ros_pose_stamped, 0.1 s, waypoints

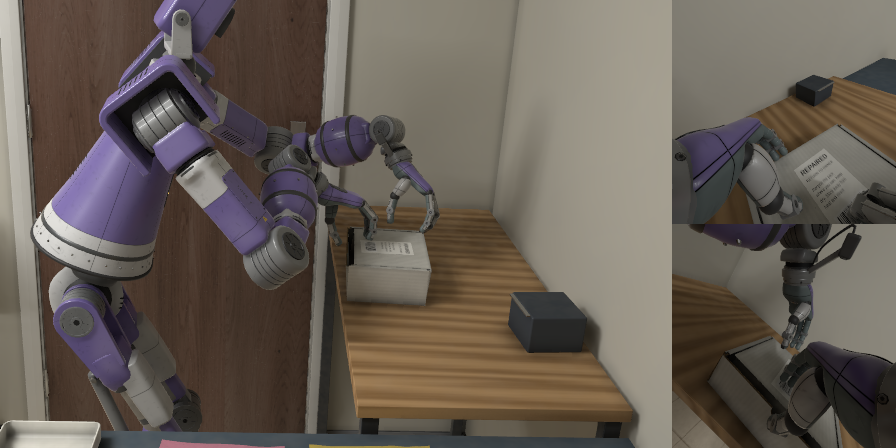R 442 23 98, 24 -3 -97, 97 8 24, 50, tips 15 15 124, 21 80 125, 4 79 125, -13 80 122. L 571 49 121, -28 -34 -90, -91 39 13, 60, tips 15 -9 124, 21 -84 125, 4 -84 125, -13 -85 122. Base. Camera 111 -1710 748, 16 93 -33, 99 -15 6
right_pose: {position: {x: 0.4415, y: 0.0231, z: 0.0981}, orientation: {x: 0.672, y: 0.730, z: 0.073, w: 0.100}}
right_gripper: {position: 0.0501}
right_thumb: {thumb_x: 0.0150, thumb_y: 0.0145, thumb_z: 0.1244}
right_index: {index_x: 0.0209, index_y: 0.0797, index_z: 0.1253}
right_middle: {middle_x: 0.0043, middle_y: 0.0795, middle_z: 0.1254}
right_ring: {ring_x: -0.0125, ring_y: 0.0798, ring_z: 0.1216}
left_pose: {position: {x: 0.5711, y: 0.0485, z: 0.1213}, orientation: {x: 0.548, y: -0.806, z: 0.065, w: 0.215}}
left_gripper: {position: 0.0604}
left_thumb: {thumb_x: 0.0146, thumb_y: -0.0089, thumb_z: 0.1240}
left_index: {index_x: 0.0212, index_y: -0.0843, index_z: 0.1254}
left_middle: {middle_x: 0.0038, middle_y: -0.0844, middle_z: 0.1251}
left_ring: {ring_x: -0.0128, ring_y: -0.0853, ring_z: 0.1220}
base: {forward: 0.0000, left: 0.0000, turn_left: 0.000}

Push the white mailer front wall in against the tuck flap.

right_pose: {position: {x: 0.4393, y: 0.0214, z: 0.0921}, orientation: {x: 0.676, y: 0.709, z: 0.131, w: 0.152}}
right_gripper: {position: 0.0503}
right_thumb: {thumb_x: 0.0151, thumb_y: 0.0143, thumb_z: 0.1244}
right_index: {index_x: 0.0208, index_y: 0.0799, index_z: 0.1253}
right_ring: {ring_x: -0.0125, ring_y: 0.0799, ring_z: 0.1217}
left_pose: {position: {x: 0.5865, y: 0.0159, z: 0.1213}, orientation: {x: 0.572, y: -0.788, z: 0.027, w: 0.224}}
left_gripper: {position: 0.0599}
left_thumb: {thumb_x: 0.0147, thumb_y: -0.0090, thumb_z: 0.1240}
left_index: {index_x: 0.0212, index_y: -0.0842, index_z: 0.1254}
left_middle: {middle_x: 0.0038, middle_y: -0.0845, middle_z: 0.1251}
left_ring: {ring_x: -0.0127, ring_y: -0.0845, ring_z: 0.1219}
base: {forward: 0.0000, left: -0.0001, turn_left: 0.000}
